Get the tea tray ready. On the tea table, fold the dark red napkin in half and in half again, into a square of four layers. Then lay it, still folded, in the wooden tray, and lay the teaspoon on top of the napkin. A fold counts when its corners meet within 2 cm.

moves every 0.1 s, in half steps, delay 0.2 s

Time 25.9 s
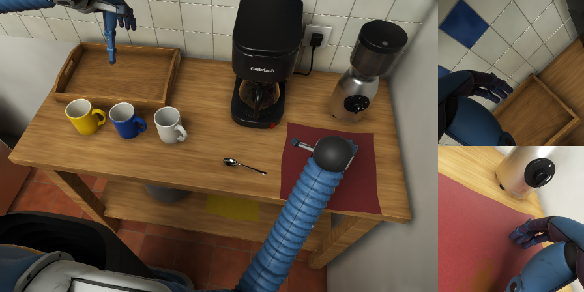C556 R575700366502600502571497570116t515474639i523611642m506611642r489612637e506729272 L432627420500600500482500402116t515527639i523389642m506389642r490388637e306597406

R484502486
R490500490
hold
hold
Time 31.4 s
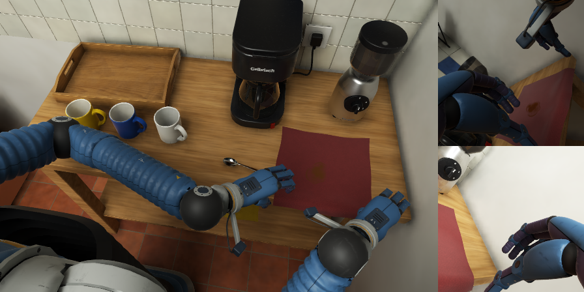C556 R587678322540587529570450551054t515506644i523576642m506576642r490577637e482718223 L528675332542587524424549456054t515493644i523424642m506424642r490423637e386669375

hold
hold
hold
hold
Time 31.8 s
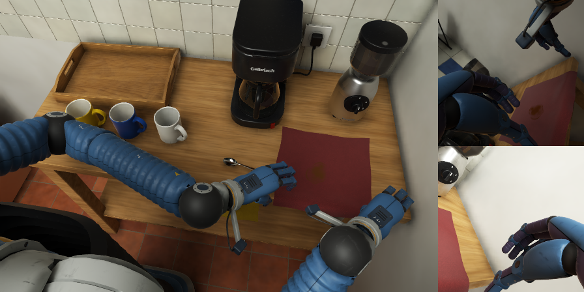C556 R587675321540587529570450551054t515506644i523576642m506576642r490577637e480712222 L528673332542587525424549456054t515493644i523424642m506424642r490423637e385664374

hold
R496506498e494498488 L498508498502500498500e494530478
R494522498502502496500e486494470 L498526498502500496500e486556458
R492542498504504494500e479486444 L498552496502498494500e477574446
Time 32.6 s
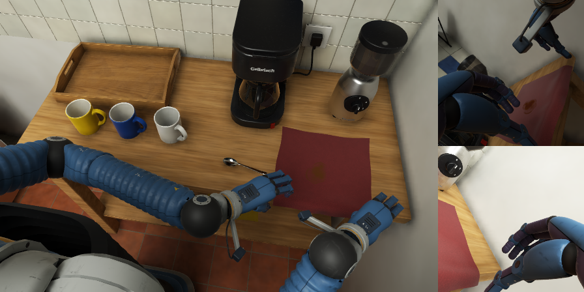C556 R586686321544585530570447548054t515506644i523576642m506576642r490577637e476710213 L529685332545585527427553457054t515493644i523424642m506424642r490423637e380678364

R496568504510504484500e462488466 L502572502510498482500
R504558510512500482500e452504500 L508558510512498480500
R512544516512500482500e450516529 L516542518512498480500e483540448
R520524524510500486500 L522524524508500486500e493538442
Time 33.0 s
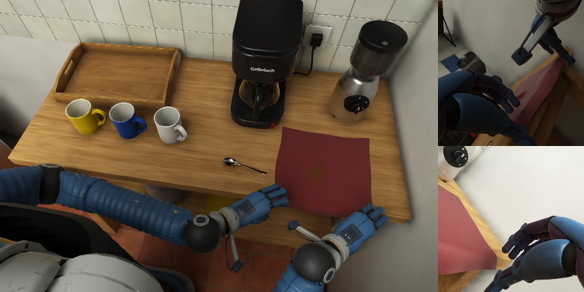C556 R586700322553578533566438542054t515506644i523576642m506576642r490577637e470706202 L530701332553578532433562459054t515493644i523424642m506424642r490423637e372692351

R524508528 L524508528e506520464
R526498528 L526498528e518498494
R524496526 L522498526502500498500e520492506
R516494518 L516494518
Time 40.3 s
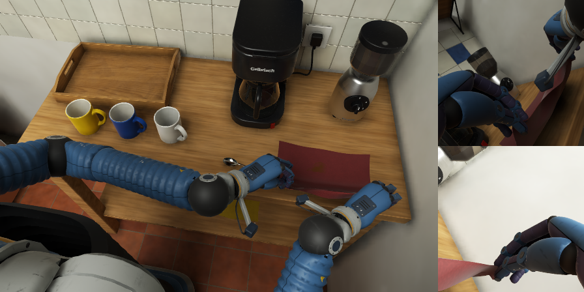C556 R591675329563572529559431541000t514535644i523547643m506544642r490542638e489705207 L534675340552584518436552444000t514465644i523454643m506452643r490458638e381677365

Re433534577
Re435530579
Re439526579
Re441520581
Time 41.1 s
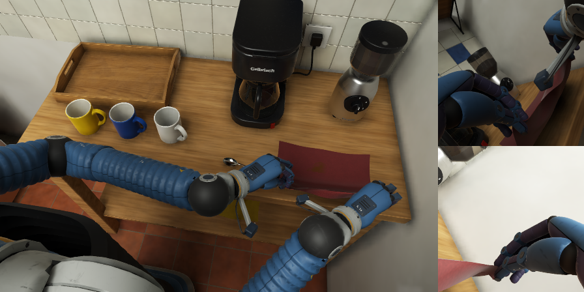C556 R591675329563572529559431541000t514535644i523547643m506544642r490542638e463717237 L534675340552584518436552444000t514465644i523454643m506452643r490458638e382677365

hold
R498496498
hold
hold
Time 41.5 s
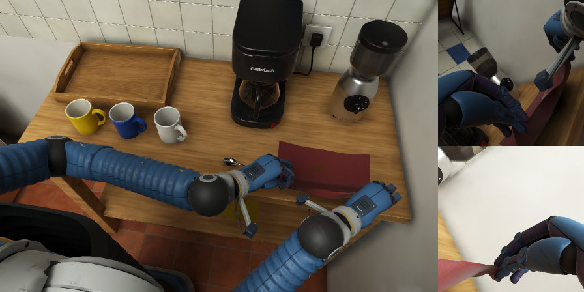C556 R591675329563572529559431541000t514535644i523547643m506544642r490542638e462718240 L534675340552584519436552444000t514465644i523454643m506452643r490458638e382677365

hold
R498486498498502500500e516500496 L496484498498500500500e506486512
R498474500e532498492 L496472500494498502500e512470524
R502460504496504500500e554496491 L498460506488496504500e520450536
R504458510492504502500e574492487 L500462514484494506500e522438544
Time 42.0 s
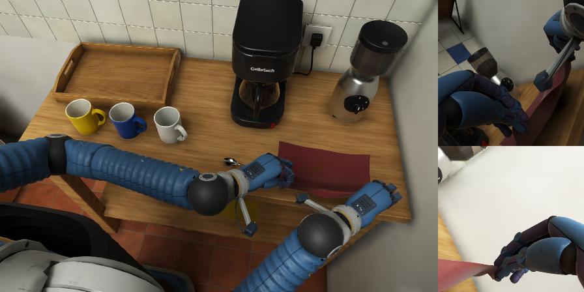C556 R591674329563572528560431541000t514535644i523547643m506544642r490542638e462718240 L534673340552584518436552443000t514465644i523454643m506452643r490458638e382676365

R508484522490500504500e580490477 L504488530480492506500e514446538
R512518532488498504500e576486465 L508522540480490506500e504474520
R516536540488496504500e582480455 L510540548478488504500e500478518
R516538544488494506500e578480469 L512542548478488504500e500480516
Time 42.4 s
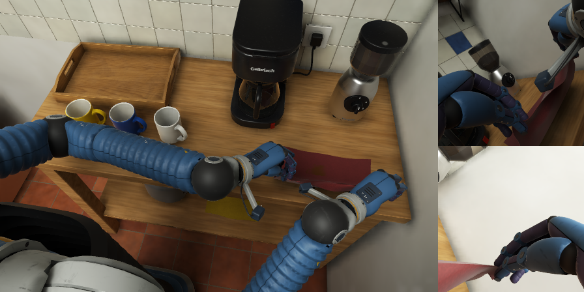C556 R592670333562575524561435544000t514535644i523547643m506544642r490542638e475716237 L535670344548587510437542435000t514465644i523454643m506452643r490458638e385665373

R516534544488494506500e560486495 L512538548478488502500e502490506
R514532540488494504500e542494512 L508534544480488502500e502490506
R510522530492496502500e530496512 L504524534486490502500e504482512
R504512518496496502500e520498508 L502514522490494502500e506478514
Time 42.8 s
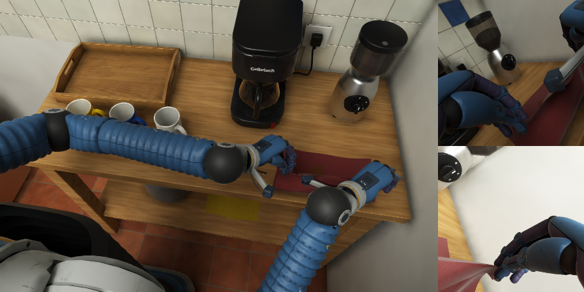C556 R596678341559579519562441552000t514535644i523547643m506544642r490542638e489713232 L538679353546589500442529424000t514465644i523454643m506452643r490458638e385662376

R502502506498498502500 Le506486508
hold
L496498498
hold
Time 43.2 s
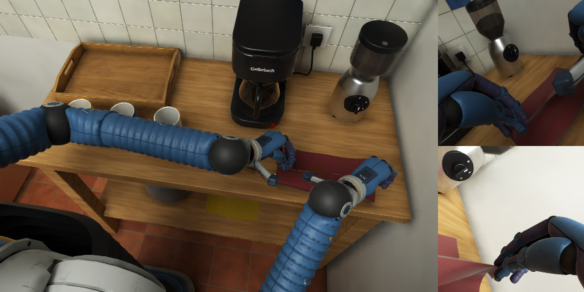C556 R597682345557580517562444555000t514535644i523547643m506544642r490542638e493713233 L539682357545589496445524420000t514465644i523454643m506452643r490458638e385659379

hold
hold
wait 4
Re490504512
Re468512538
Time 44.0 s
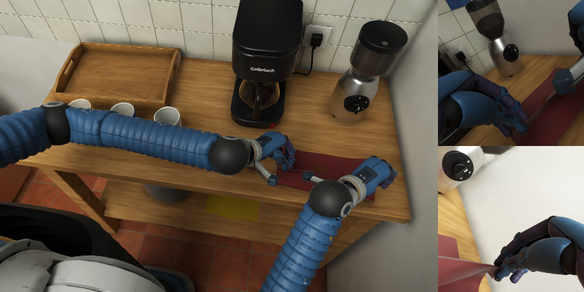C556 R597682345557580517562444555000t514535644i523547643m506544642r490542638e493713233 L539682357545589496445524420000t514465644i523454643m506452643r490458638e385659379

Re449520557
R498496500e441520567
Re441518569
Re445512569
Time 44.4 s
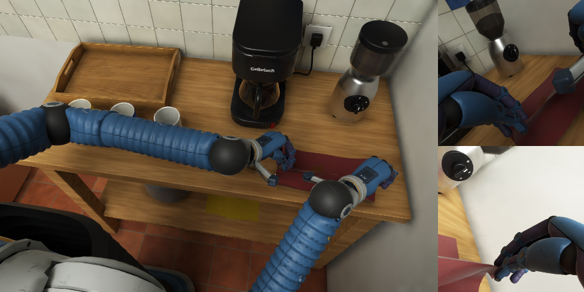C556 R597681345557580517562444555000t514535644i523547643m506544642r490542638e487715240 L539682357545589496445524420000t514465644i523454643m506452644r490458638e385659379

Re464508548
hold
hold
hold
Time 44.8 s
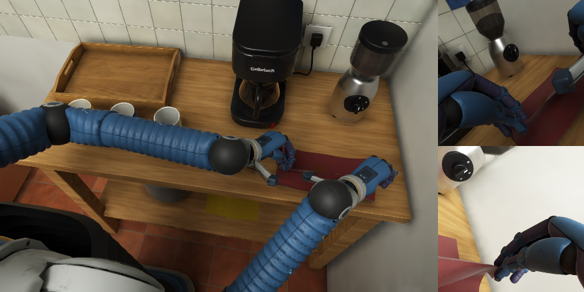C556 R597681345557580517562444555000t514535644i523547643m506544642r490542638e477718252 L539682357545589496445524420000t514465644i523454643m506452644r490458638e385659379

hold
R502500504496500502500e520496496 L498500504498500500500
R504504512492498506500e544494490 L500506512494498502500
R508510524486496510500e574488485 L504512520490496504500
R510516532482496516500e594482487 L506518526488494504500
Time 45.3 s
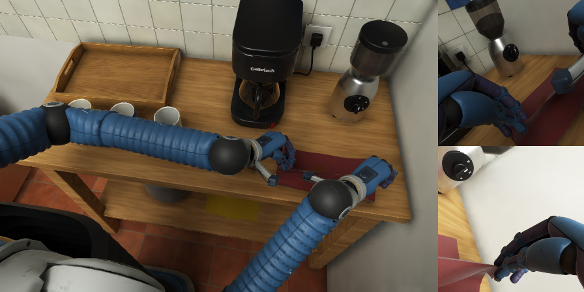C556 R597682345557581516562445556000t514535644i523547643m506544642r490542638e478717252 L539682357545589496445524420000t514465644i523454643m506452643r490458638e385659379

R514518536478496518500e592478507 L508520530486494504500e510484506
R512516538478494518500e576480529 L508520532486492504500e512466516
R510514536478494516500 L506518530486492504500e514472512
R508512530480494516500 L506516526488494504500
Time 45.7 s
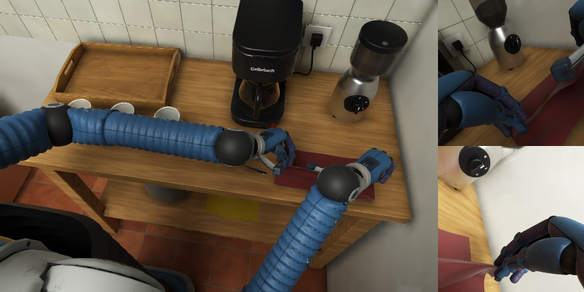C556 R599686351548587507566458563000t513535644i523547643m506543642r490542638e494714251 L541686362543590490447515416000t514465644i523454643m506452644r490458638e386658379

R506510522486496512500 L504510518490496504500
R504504514492498508500 L502504510494498502500
hold
hold
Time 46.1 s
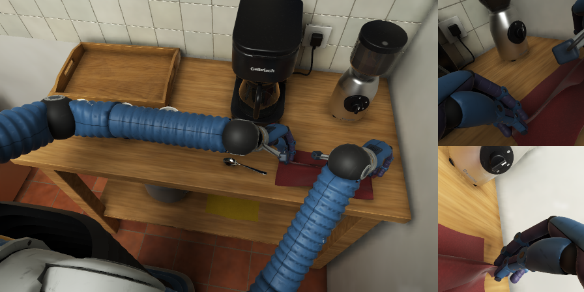C556 R601690357539592497567475570000t513535644i523547643m506543642r490542638e504711258 L543690368540590483451506413000t514465644i523454643m506452644r490458638e388655380

hold
hold
R500500504498500500500 L498500502498498502500
R502504508496500502500 L500504506
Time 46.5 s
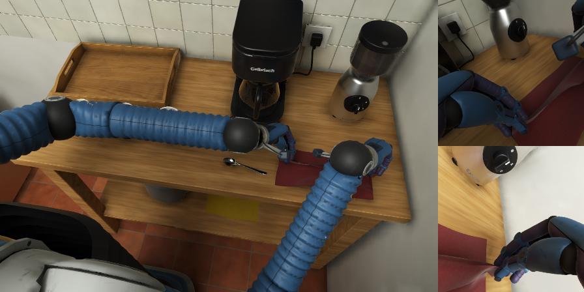C556 R601690358537593495567477571000t513535644i523547643m506544642r490542638e505711259 L543691368540590483451505413000t514465644i523454643m506452644r490458638e388655380

R504508514494500506500 L504508512496498504500
R504512518492502508500 L504512518494496506500
R504516520490502508500 L506514520494496506500
R504514520490502508500 L504516520494496506500e518494496
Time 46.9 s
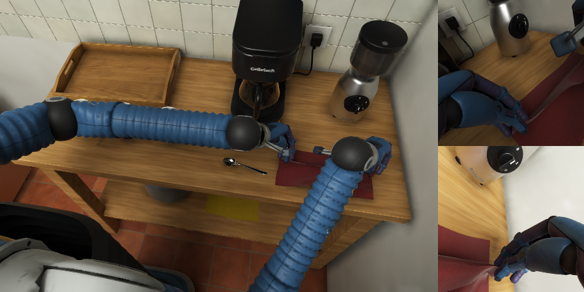C556 R601692360534594492567481571000t513535644i523547643m506544642r490542638e507710261 L544693370538590481453502412000t514465644i523454643m506452644r490458638e389655379

R504514520492500508500 L504514516494496506500e520484500
R502512518492500506500 L504510516494496504500e520478504
R502506512494500504500i498490495 L504506512496498504500e518474506
R500504506496502504500 L500504508e514476508
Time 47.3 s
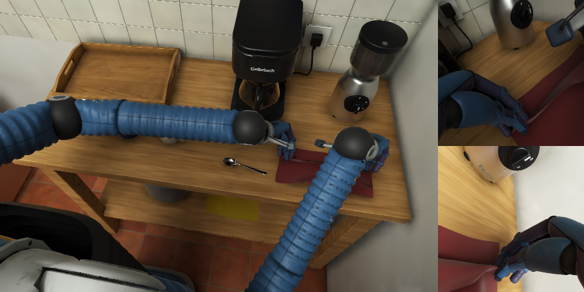C556 R602697364529595485569490572000t513535644i523547644m506543642r490542638e510709267 L545697374535591478455495411000t514465644i523454643m506452643r490458638e391653379

Le512486504
R498496502 L498500502500498500500m499507497
hold
hold
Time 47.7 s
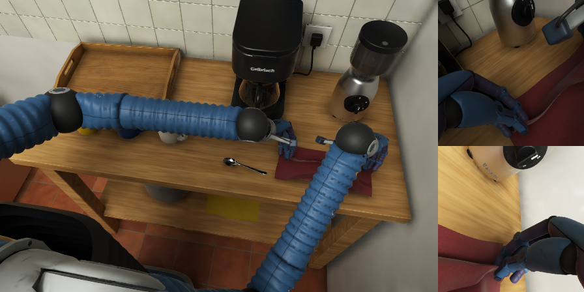C556 R603698365527595483570494571000t514535644i524547643m506543642r490542638e511708270 L546697376534591477456494411000t514465644i523454643m506453643r490458638e393649381

hold
L498496498
hold
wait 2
L498496498
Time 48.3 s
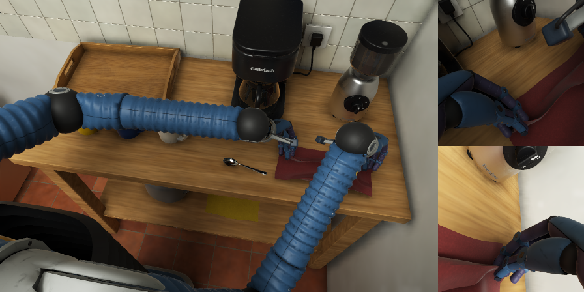C556 R603698366527595483570494571000t514535644i524547643m506543642r490542638e511708270 L546697376534591477457493410000t514466644i523454643m506453643r490458637e393649381

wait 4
Rt502511499i497493496m500499499r500502500 Lt502489499i498507496m500504497r500498500
Rt501500500i499502498m500508500r499510501 Lt501499500i500497498m500496498r499490501
Rt501488501i500513499m500515501r500517501 Lt501511501i500486499m500487499r500483501
Rt501483501i499515499m500519502r500520500 Lt501516501i500483500m500485500r500480500
Rt501484500i499514500m500514501r500513499 Lt500515500i500486500
Rt500493500i499506500m500506500 Lt500507500i500494500m500495500
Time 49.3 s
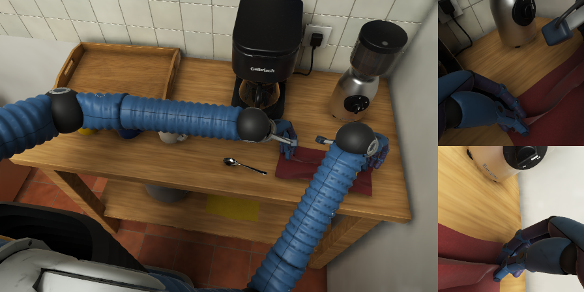C556 R603698366527595483570494571010t515529645i524555642m506555642r489556638e511708270 L546697376534591477457493410011t515471644i523445642m506444642r489445638e393649381

Ri500501500 Lt500502500
hold
hold
hold
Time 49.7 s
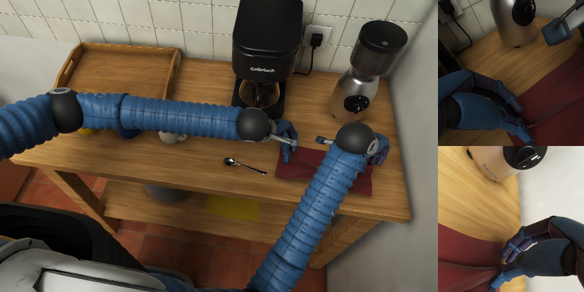C556 R603698366527595483570493571030t515519645i523564642m506564643r489565637e511708270 L546697376534591477457493410030t515481644i523436642m506436642r490435637e393649381

hold
R498494500 L496496500
R500492506 L498494504
R502490514500498500500 L502488510502502500500
R504490522 L510484516506502500500
R504490528 L516484522510502500500
R502480530506500498500 L518478520512502500500
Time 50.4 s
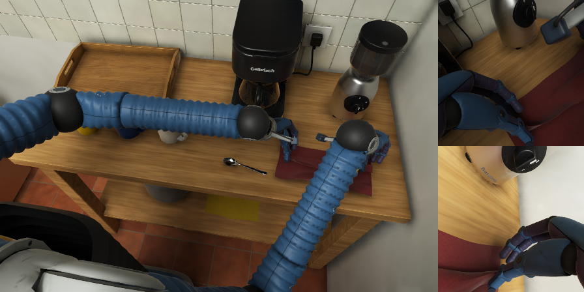C556 R603697368527595483569494572030t515519645i523564642m506564643r489565637e512707271 L547696377534591477456494410030t515481644i523436642m506436642r490435637e394648381

R498464526512500496500 L516462514516504498500
R494454518514500494500 L510450504518506496500e516470508
R490450508516500494500 L504446498518506496500e510470510
R490456502516500494500 L500454496516504496500e508476508
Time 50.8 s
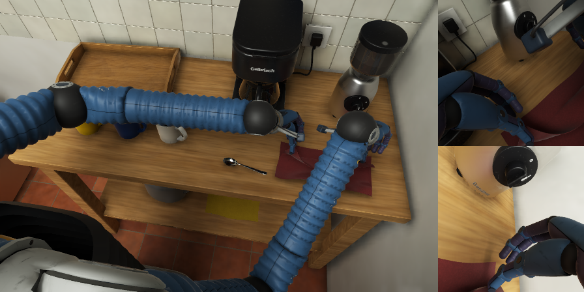C556 R604693374528595488569489572030t515519645i523564642m506564643r489565637e513706276 L551691382534593486454503411030t515481644i523436642m506436642r490435637e397644382

R492468500512500496500 L498466494510504496500
R496482500 L498480496
R498490500
L500494498502500500500
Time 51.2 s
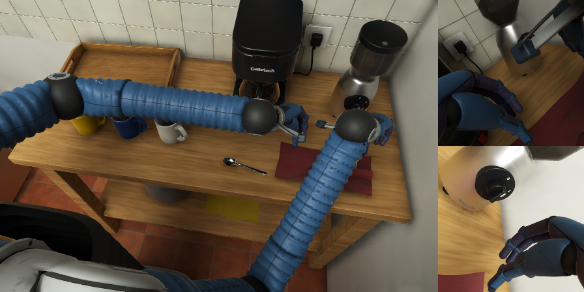C556 R603686375531595496569480570030t515519645i523564642m506564643r489565637e512707277 L551683381536593493451513414030t515481644i523436642m506436642r490435637e397639384

hold
hold
hold
hold
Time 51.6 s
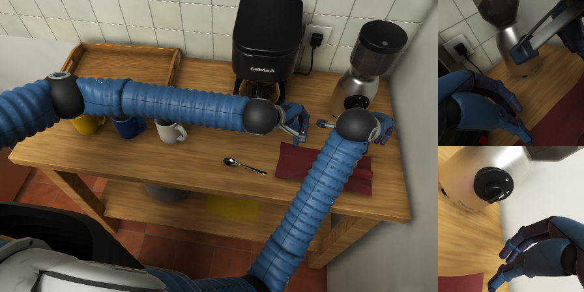C556 R603685376531595496569480570030t515519645i523564642m506564643r489565637e512707277 L552683381536593494451513414030t515481644i523436642m506436642r490435637e397639384

L496496500
hold
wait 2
R492498490502498502500t500502500i500497500m500496500r500497500 L496498490498500502500t500497500i500503500m500503500r500504500
R486500478502496508500t500504500i500495500m500494500r500495500 L492502482498498504500t500495500i500505500m500505500r500505500
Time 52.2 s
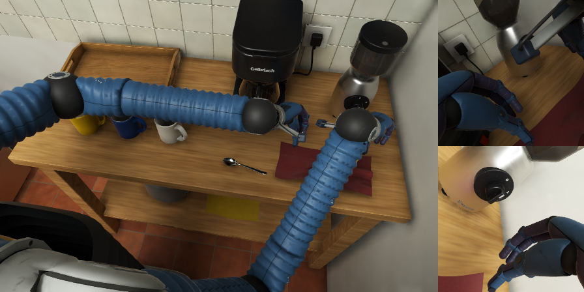C556 R603685376531595496569480570030t515519645i523564642m506564643r489565637e512707277 L551683382536593494451513414030t515481644i523436642m506436642r490435637e397639385

R480504462500492514500i500495500m500494500r500495500 L490508470498498506500t500495500i500505500m500505500r500505500
R475508448500490518500t500504500i500495500m500494500r500495500 L486512462498496510500t500495500i500505500m500505500r500505500
R471510442500490520500t500503500i500495500m500494500r500495500 L486514458498496512500t500496500i500505500m500505500r500505500e520502486
R469510442500490522500t500503500i500495500m500494500r500495500 L486514458498496512500t500496500i500505500m500505500r500505500e522500486
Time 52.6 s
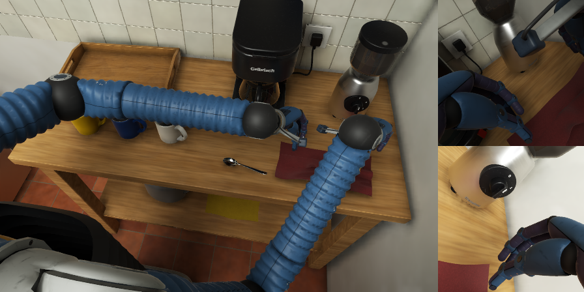C556 R600687370525597498567484573021t515522645i523559642m506558643r489560637e511708274 L550685377533594493451510413020t515477645i523441642m506441642r490441637e398639384

R469512444500488522500t500503500i500495500m500494500r500495500 L486516456496496512500t500496500i500505500m500505500r500505500e522502486
R471514446500488522500t500503499i500495500m500494499r500495500 L484520454496496512500t500496500i500505500m500505500r500505500
R476518454500492518500t500503499i500495500m500494499r500495500 L486524458496496512500t500496499i500505500m500505500r500505500
R480520464500494514500t500504500i500495500r500495500 L488528464498496510500t500497499i500505500m500505500r500505500
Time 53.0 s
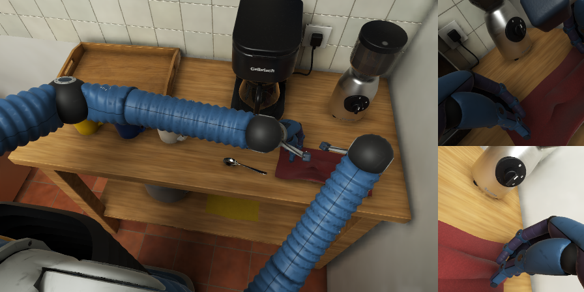C556 R592690359510599500562494578010t515526645i523552642m506550643r489553637e508709267 L547689369525596492454504411009t515472645i523447642m506448642r490447638e400640382

R486526476500496510500t500505500i500495500m500498500r500495500 L492530476t500496499i500505500m500505500r500505500
R492524486500498506500t500505500 L494526486500498504500t500495500r500503500
R496518494t500504499 L496518494t500495500
R496510498t500504499 L498510496i499503499m500501499
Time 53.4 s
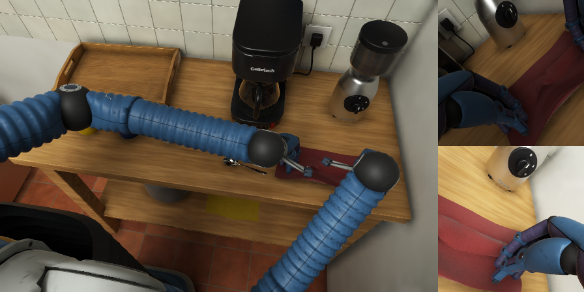C556 R589696352501600500559499581000t515531644i523546643m506545642r489547638e505711262 L545696363520598491456501410000t515466644i523454643m506454642r490454638e403643379

Rt500504499 Lt500496500
Rt500505499i500497499m500498500r500498500
Rt500505499i500495499m500496500r500496500
Rt500505499
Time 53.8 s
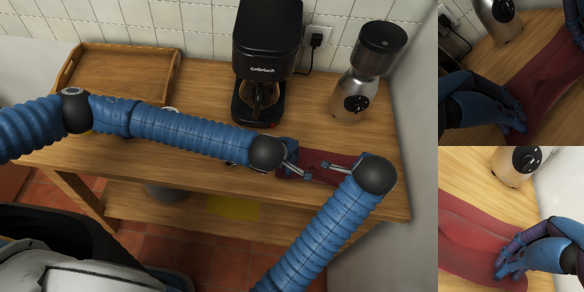C556 R588698352500600500559500581000t515535643i523546643m506545642r489546637e503712260 L545698362519598491456500410000t515465644i523454643m506455642r490454638e403645378

R498496498t500505499
Rt500501500i499500499m500501499r500503500
L498498498
R498498498t500506499i498494497m500496498r500499500
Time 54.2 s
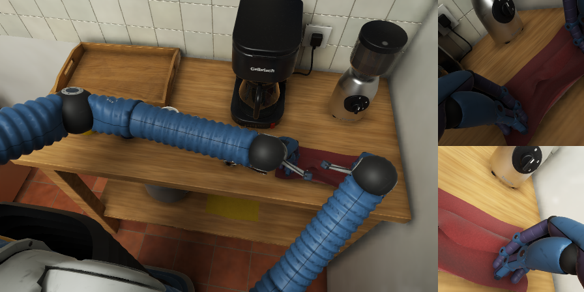C556 R588698352500600500559500581000t515536643i524544643m506544643r489542637e503712260 L545698362519598491456500410000t515465644i523454643m506454642r490454638e403645378

Rt501512499i497491497m499494498 L498500498
R498500498t501515498i497490496m499493497 Lt501492499i499505498m500503499r500504500
L498500498t501487498i498507496m500504498
R498500500m500495498 L498500498t501487498i498507496
